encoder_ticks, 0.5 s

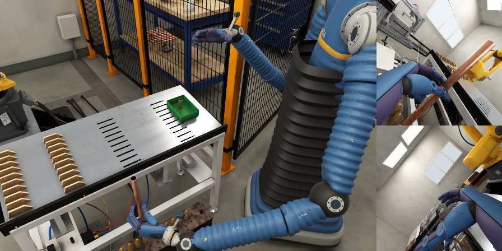R joints 9 8 -13 131 -117 48 -117, 537 31 698, -9 98 16, 100 8 4, 116, tips 15 -27 139, 23 111 142, 6 111 142, -11 111 137. L joints 5 35 0 63 -27 36 149, 720 582 247, 60 -80 0, -80 -60 0, 19, tips 14 -26 145, 24 -60 142, 6 -59 143, -9 -35 58. Torso joints 425. Camera 415 1202 1151, 15 -77 -62, -98 -19 0
2154,2143,1896,3543,722,2594,714,116,15,-27,139,23,111,142,6,111,142,-11,111,137,2109,2451,2043,2770,1738,2452,3746,19,14,-26,145,24,-60,142,6,-59,143,-9,-35,58,425

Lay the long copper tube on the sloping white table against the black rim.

2154,2143,1896,3543,722,2594,714,116,15,-27,139,23,111,142,6,111,142,-11,111,137,2110,2518,1995,2852,1657,2454,3730,4,16,-41,144,22,-51,139,6,-49,138,-9,-34,59,425
